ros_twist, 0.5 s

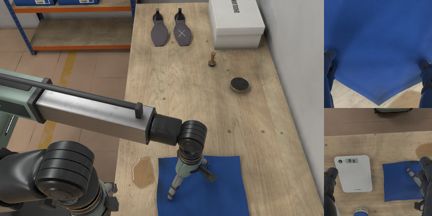R 521 -201 257, 0 0 -100, 0 100 0, 126, tips 0 -75 146, 12 74 147, -12 74 147. L 707 -3 22, 0 0 -100, -70 -71 0, 126, tips 0 75 145, 12 -74 147, -12 -74 147. Camera 655 -358 829, -3 62 -79, 100 1 -3

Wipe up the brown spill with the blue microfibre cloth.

right_twist: {linear: {x: 0.000, y: 0.000, z: 0.000}, angular: {x: 0.00, y: 0.00, z: 0.00}}
right_gripper: {position: 0.126}
right_thumb: {thumb_x: 0.000, thumb_y: 0.000, thumb_z: 0.000}
right_index: {index_x: 0.000, index_y: 0.000, index_z: 0.000}
right_middle: {middle_x: 0.000, middle_y: 0.000, middle_z: 0.000}
left_twist: {linear: {x: 0.000, y: 0.000, z: -0.006}, angular: {x: 0.00, y: 0.00, z: 0.00}}
left_gripper: {position: 0.126}
left_thumb: {thumb_x: 0.000, thumb_y: 0.000, thumb_z: 0.000}
left_index: {index_x: 0.000, index_y: 0.000, index_z: 0.000}
left_middle: {middle_x: 0.000, middle_y: 0.000, middle_z: 0.000}
